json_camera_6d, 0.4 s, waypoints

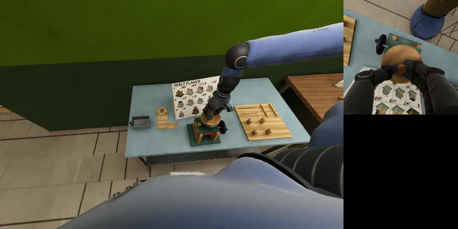R 242 -1 749, 1 54 84, -93 32 -20, 12, tips 0 -18 176, 15 17 178, -15 17 178. Base. Camera 893, 0 -54 -84
{"arm": {"position": [0.242, -0.001, 0.749], "rotation": [0.374, 0.776, -0.508, -0.928, 0.318, -0.197], "gripper": 0.012, "thumb": [0.000, -0.018, 0.176], "index": [0.015, 0.017, 0.178], "middle": [-0.015, 0.017, 0.178]}, "base": [0.000, 0.000, 0.000]}

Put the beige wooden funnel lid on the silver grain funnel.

{"arm": {"position": [0.242, 0.002, 0.752], "rotation": [0.374, 0.776, -0.507, -0.927, 0.318, -0.197], "gripper": 0.000, "thumb": [0.000, -0.006, 0.171], "index": [0.015, 0.006, 0.174], "middle": [-0.015, 0.007, 0.174]}, "base": [0.000, 0.000, 0.000]}
